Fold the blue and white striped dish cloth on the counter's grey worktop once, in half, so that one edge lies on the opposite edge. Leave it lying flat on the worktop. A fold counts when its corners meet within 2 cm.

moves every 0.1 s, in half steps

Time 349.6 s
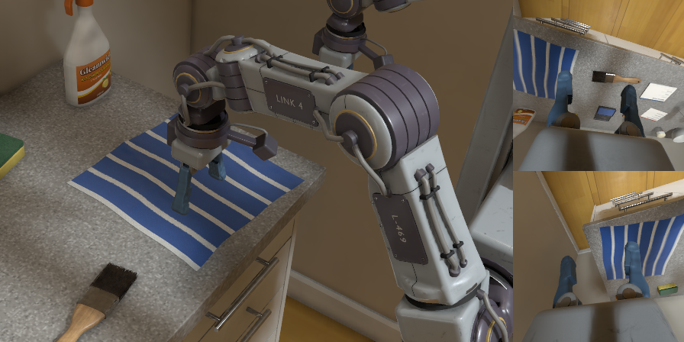C540 R542699539500600500448500415072e595620511 L490692465500600500448500415072e535622419

hold
B504497500
B515490500
B530482500
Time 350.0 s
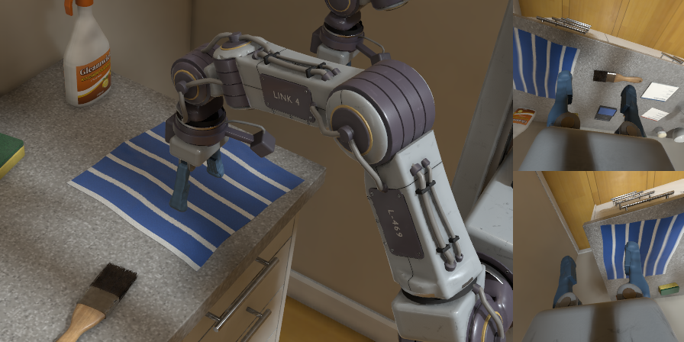C540 R540700542500600500448500415072e594620513 L489693468500600500448500415072e534622421

B540475500
B543473501
B538476501
B527483500
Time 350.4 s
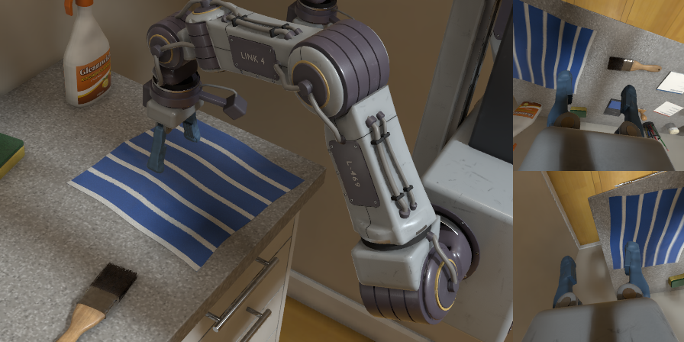C540 R530699560500600500448500415072e585620530 L479692486500600500448500414072e525622438

B512493500
hold
hold
hold
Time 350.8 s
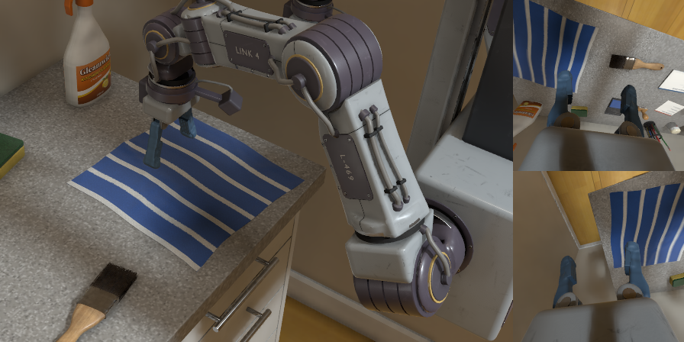C540 R530700561500600500448500414072e583620534 L479692487500600500448500414072e524622442

hold
hold
hold
R499518483500504500493 L512520505500504500493
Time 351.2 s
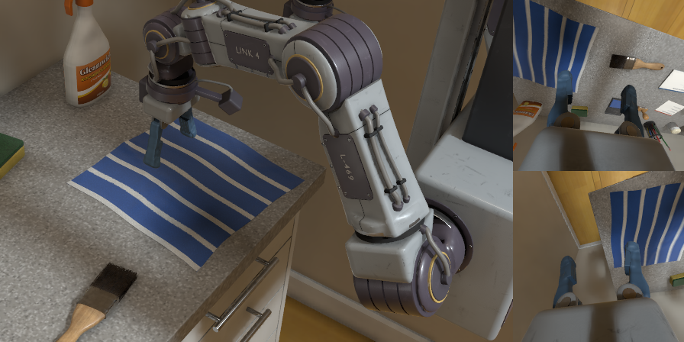C540 R530699561500600500448500415072e583620533 L478692487500600500448500414072e524622441

R497536465500506500486 L524542509500506500486
R496554445500510500500 L536564511500510500500
R495566437500510500479 L542578514500512500480
R495578431500512500500 L546590515500512500500
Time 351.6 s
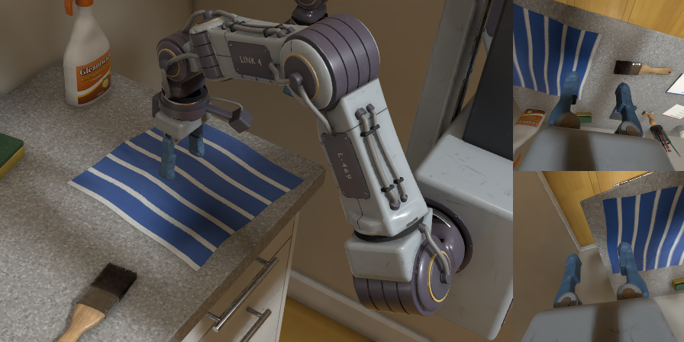C540 R529706555500600500445500417055e582620533 L483700489500600500445500417054e523622443

R497588429500512500489 L546602515500512500490
R497600432 L543618515
R498610439499506501496 L540630512500506500495
R498612449 L533632511
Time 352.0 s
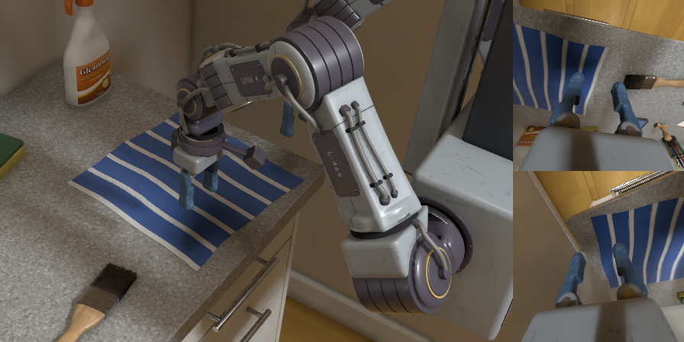C540 R528721545501600500440501420041e575624533 L489717491500600499441499420041e520627448

R498610460 L527626509
R499600472 L519616506
R499588480 L513602504
R499560489 L507572501
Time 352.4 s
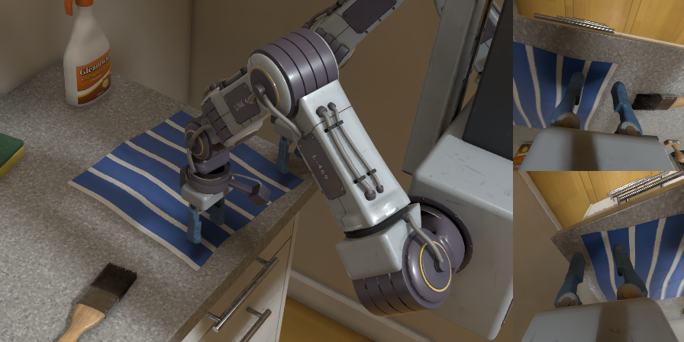C540 R528738539500600500440500420041e565632535 L493738492500600499440499420041e515635456

R500534494
hold
hold
hold
hold
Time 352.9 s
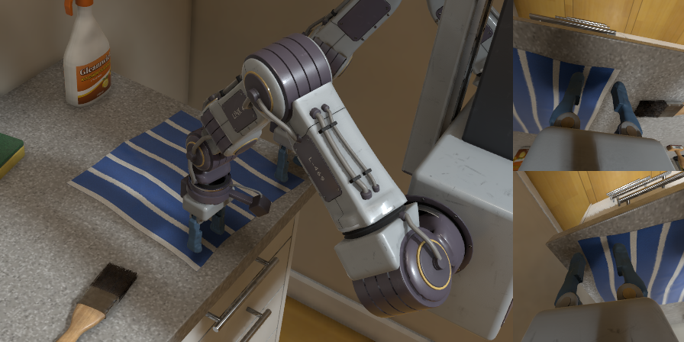C540 R528741539500600500440500420041e563635535 L493741492500600499440500420041e514638458

R501520501 L500520497
R503540500 L500540497
R503554500 L500554497
R501554499 L500554497
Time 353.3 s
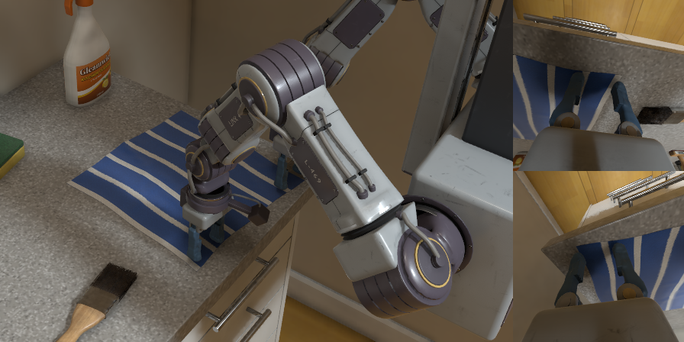C540 R528747539500600500440500420041e561638536 L493747492500600499440500420041e512641459

R500538500 L500538497
hold
hold
R500508500500500500497 L501508499
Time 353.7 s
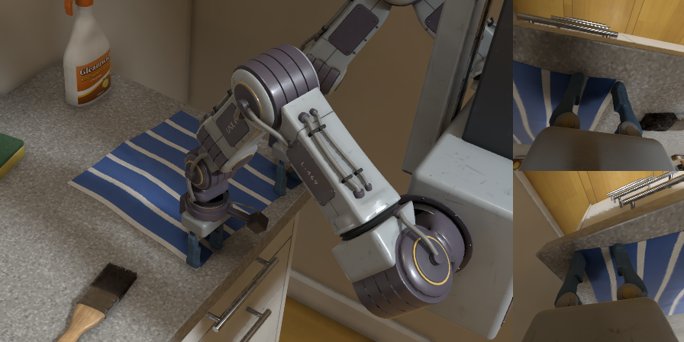C540 R528749539500600500440500420041e559640536 L493749492500600500440500420041e511644460

R501508499500500500496
R501508499500500500508 L501508499500500500500
R503508500
hold
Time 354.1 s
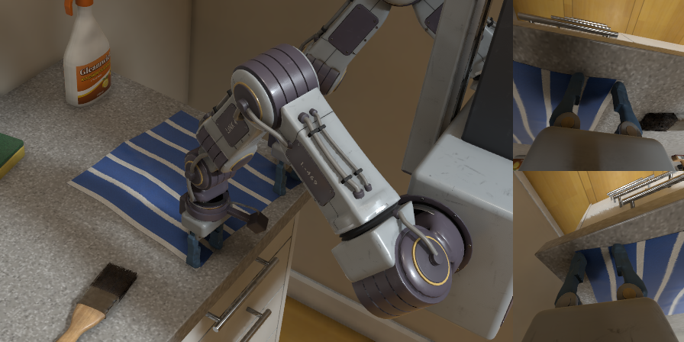C540 R528749539500600500440500420039e559640536 L493749492500600500440500420041e511644460

hold
R500508497500500500490 L501506501500500500490
R500506494500500500490 L504506504500500500490
R497506492500500500490 L507506507500500500490
R495506490 L510506507500500500490
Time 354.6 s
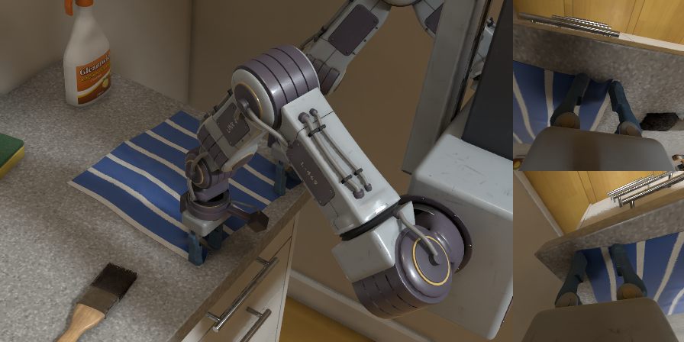C540 R528749538500600500440500420035e558640536 L493749493500600500440500420031e511644460

R497506489499500499490 L510506507500500500490
R497506489499500499490 L509506508500500500490
R495506487500500500490 L509504508500500500490
R497506489500500500490 L509504505500500500490
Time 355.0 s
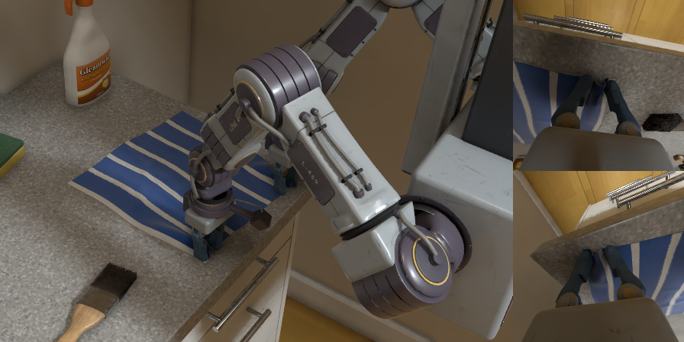C540 R527749537500600500440500420019e558641535 L494749494500600500440500420017e512644461

R497504492500500500491 L507504504500500500492
R498500496500500500493 L504500501500500500495
R500484497500500500495 L501482501
R500462500 L499462501
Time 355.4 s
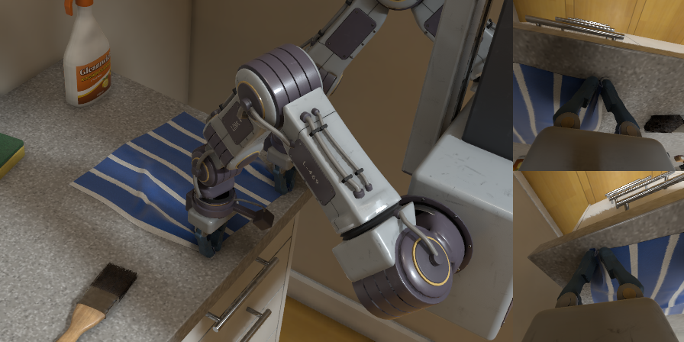C540 R526749536500600500440500420003e558641535 L495749494500600500440500420003e512644461

R497438503 L496436502
R496426504 L496426502
R496440502 L497440503
hold
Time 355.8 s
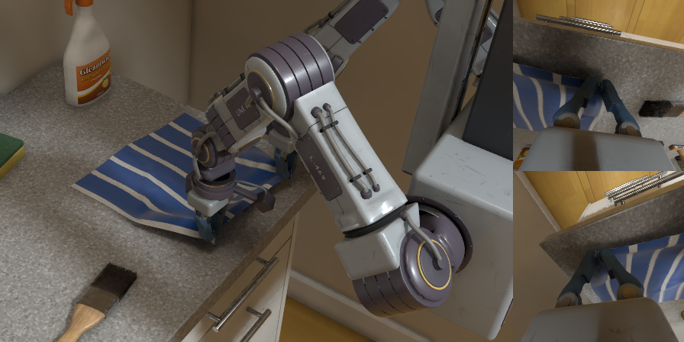C540 R526740536499600500440500420002e563634534 L495739495500600501440500420003e515638458

R500484500
hold
L500498500
hold
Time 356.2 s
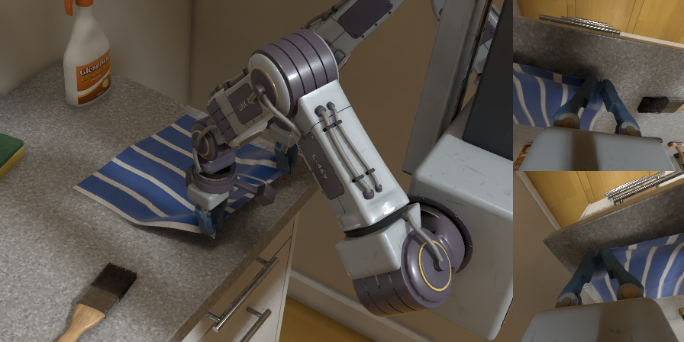C540 R526738536500600500440500420002e564633533 L495738495500600500440500420003e515637457

R501496499 L501496499
R504474496 L504474496
R508446491 L507446493
R509420490501500501500 L509420490501500501500
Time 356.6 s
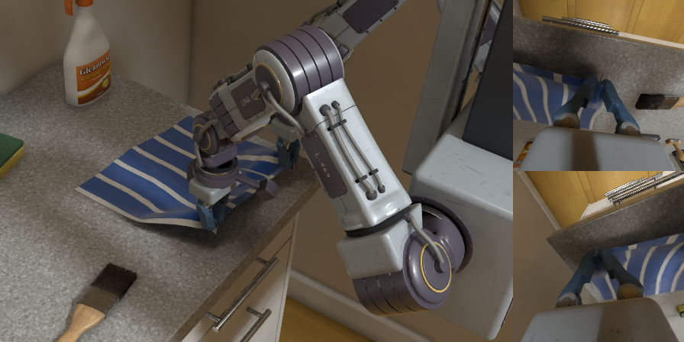C540 R526733536499600500440500420002e566631533 L495733494500600500440500420003e517634456

R512404487503500503500 L512404487502500504500
R512392487503500503500 L513390485
R512380487503500503500 L512380487502500504500
R509368490504500504500 L508366488502498504500
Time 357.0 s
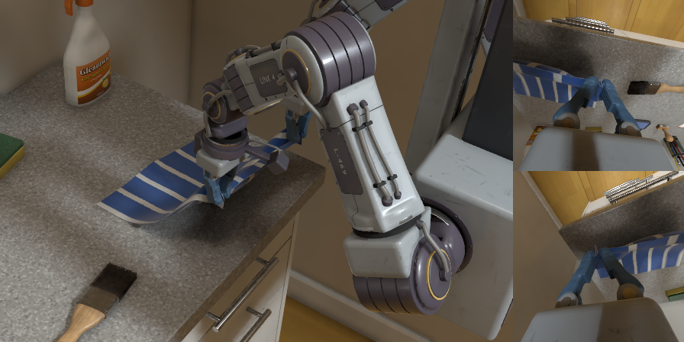C540 R528716534497600502440500420002e576622529 L497716492497600502440500420003e523625448

R507358490504500504500 L505358491504500504500
R504352493504500504500 L504352493504500504500
R500352494504500504500e577472489 L501354496504500504500
R499358499504500504500e563484514 L500360497503500506500
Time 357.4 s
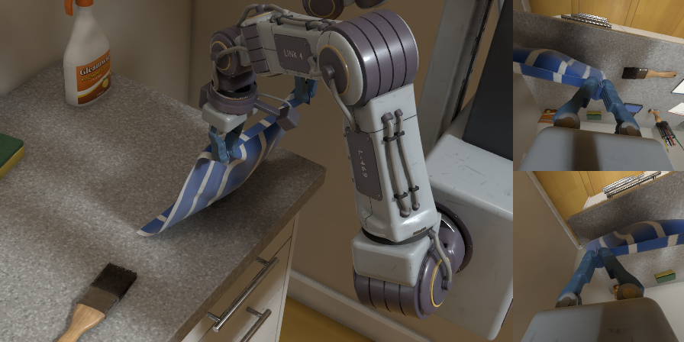C540 R529694533494600504440500420002e590615524 L498694491495600505440500420003e532617438

R493374502503500506500e542494528 L493374502503500506500
R478418515505500507500e510502525 L478416515505500507500
R456466530506500508500 L456466530506500508500
R436514547506500508500 L434514549508500510500
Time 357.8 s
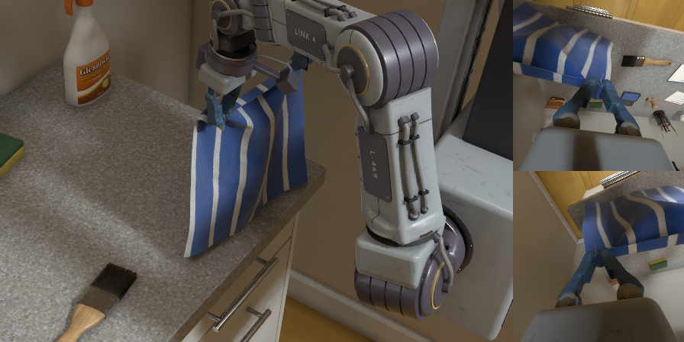C540 R525682535490599507440500420002e594615528 L494682494491599507440500420003e536615435

R419546559508500510500 L418546561508500510500
R411570568508500510500 L408570568506500508500
R404584573506500508500 L404584573506500508500
R403594574506500508500 L403594574505500510500
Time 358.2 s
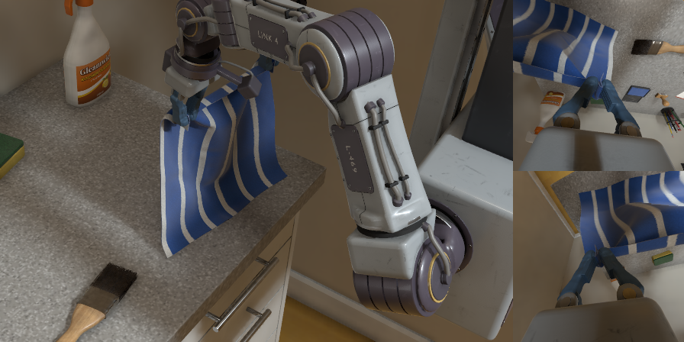C540 R511692545487599510440500420002e582620531 L480692504487599510440500420003e527622446

R403602574506500508500 L404602573506500508500
R406608571508500510500 L406608571508500510500
R410610570508500510500 L411612568508500510500
R415610564506500508500 L415610564508500510500
